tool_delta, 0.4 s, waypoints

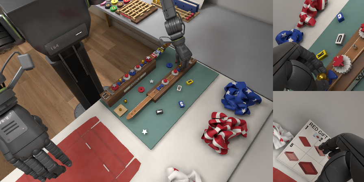R -198 322 92, 0 100 0, 67 0 -74, 81, tips 13 -10 103, 18 89 104, 3 89 105, -11 90 102, -24 88 86. L 169 656 581, 0 100 0, -54 0 84, 10, tips 12 -26 104, 20 -48 105, 6 -49 105, -9 -35 49, -18 -35 45. Base. Camera 723, -8 83 55, 100 9 0

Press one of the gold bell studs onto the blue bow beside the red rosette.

R500500500 L500500507500500500490t502485495i499506498m499509496r500499498l500500499 B500500500
